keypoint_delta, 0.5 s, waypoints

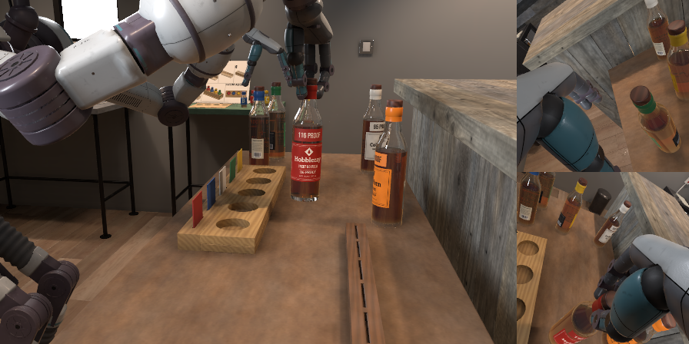R 94 73 923, 0 100 -1, 55 1 84, 16, tips 22 39 152, 31 75 154, 6 77 155. L 31 97 1534, 0 100 0, -100 0 1, 119, tips 21 14 152, 30 -130 154, 6 -130 154. Camera 335, 0 25 97, 100 0 0

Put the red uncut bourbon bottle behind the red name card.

R456486462499501523499500480t502531488i499480492m501488495 L499500500500499500500499500
